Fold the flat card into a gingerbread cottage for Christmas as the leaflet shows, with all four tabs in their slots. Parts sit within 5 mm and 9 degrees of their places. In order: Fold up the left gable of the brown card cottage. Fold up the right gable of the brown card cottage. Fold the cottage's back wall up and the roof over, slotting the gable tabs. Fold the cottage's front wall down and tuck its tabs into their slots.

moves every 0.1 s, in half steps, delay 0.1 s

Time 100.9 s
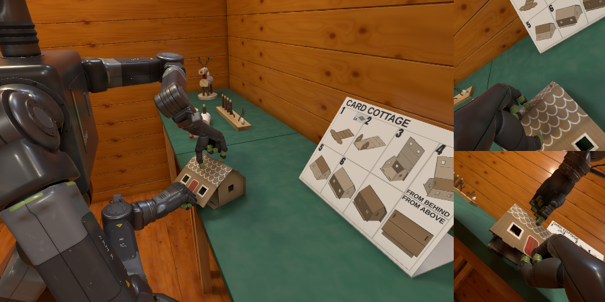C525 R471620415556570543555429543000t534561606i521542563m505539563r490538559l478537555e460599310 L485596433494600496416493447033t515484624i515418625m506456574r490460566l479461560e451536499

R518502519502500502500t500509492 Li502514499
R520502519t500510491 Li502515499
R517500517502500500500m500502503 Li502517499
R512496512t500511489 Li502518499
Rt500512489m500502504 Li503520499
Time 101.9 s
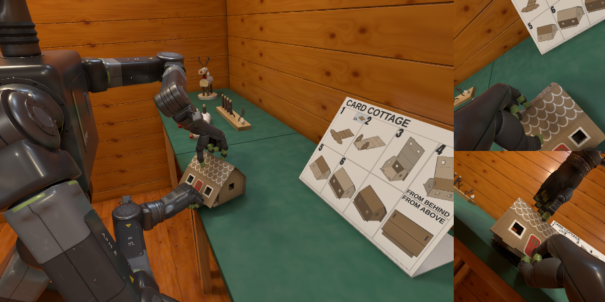C525 R475623419558569544555428542000t534562605i521542563m505540562r490538559l478537555e461600313 L486595434495600497416494446033t515484624i515417625m506456574r490460566l479461560e451536499

R501490506498508500500t499514484 L491512493499500506500i503523497
R499490506496518499500t499514484m500503505 L491510493499498504500i503523497
R499490506496524499500t499514484 L491510493499496504500i503523497
R499490504494524499500t499514484e477520543 L491510495499496504500
R496492503492524499500 L491510495498496502500
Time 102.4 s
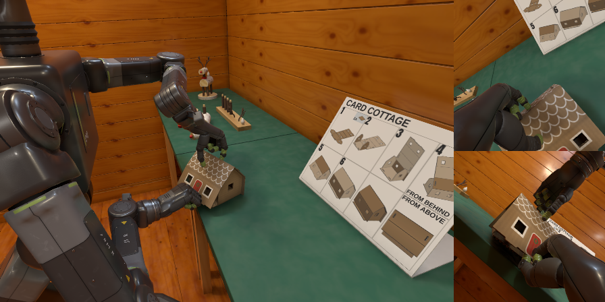C525 R474623418564569535557427538000t534564602i521542563m506541565r490538559l478537555e457603317 L486595434496600497418495444030t515484624i516422625m506456574r490460566l479461560e451536498

R494492503490526502500m500501503 L493510495498496502500
R494492501490526504500i499501501m500501502 L493508495498496502500i501516497
R494490499492524503500i499501502m500498497 L493506497500496502500i501514497
R486490492493516507500t498513486 Li501513498
R480490487492508514500m500498496 L495506495i501511498
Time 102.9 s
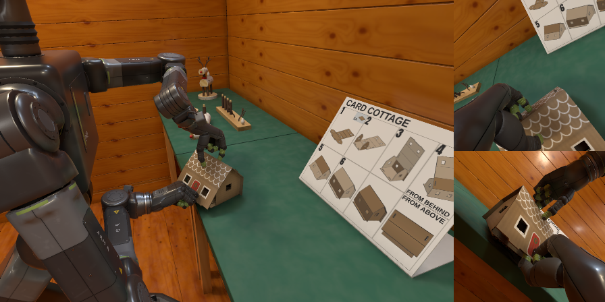C525 R472622417570570515564430530000t535565601i520542563m506543568r490538559l478537555e449608327 L486595435497600498420497439027t515484624i516428625m506456574r490460566l479461560e452536497

R477490482491502520500m500499498 Li500508499
R477490482492498522500t498512487e495500493 Li500505499
R476488480490496524500t498512488i500500501e494500491 Li500502500
R477486482488494526500e478504490 Li500498500
R478482481488494526500t497511488e462508490 Li499496500
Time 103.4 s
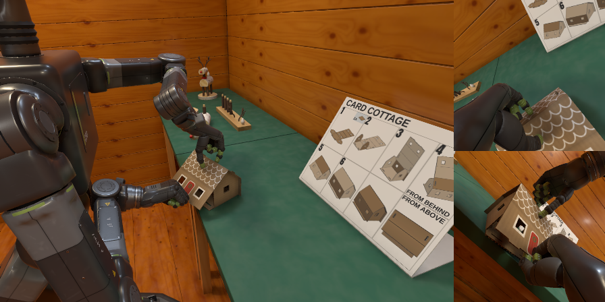C525 R466620412559580508574442534000t535567601i520543565m506540564r490538559l478537555e445609326 L485595434496600498420496440025t515485624i516433624m506456574r490460566l479461560e452537497

R483478483489496520500t497510488i501500499e471506495 Li499491501
R488486490494498511500 Li499491501
Rt497509488 L502500502500500500500i499493501
Ri500499499 Lt501496500
Rt498508488 Li500498500
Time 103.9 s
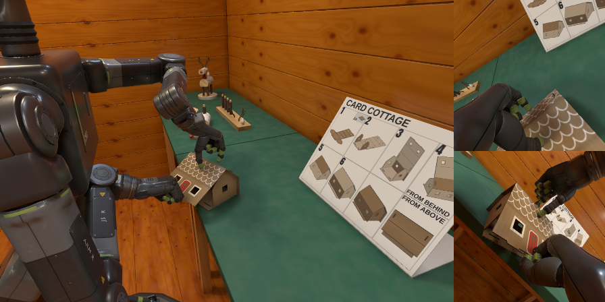C525 R462616409547588504580456540000t535568601i521543565m506540564r490538559l478537555e440610325 L485595434496600497420495440033t514488624i515423625m506456574r490460566l479461560e452537497

Ri499498498 L500500500t501495500
R500500500t498507489e491500497 L489500498502496500500t501494500e505496495
R500500500e485502496 L477500494502494500500e508486490
R500500500 L472500493500494500500t501496500e510482488
R502500502t498508489 L477500494500494500500e508484490
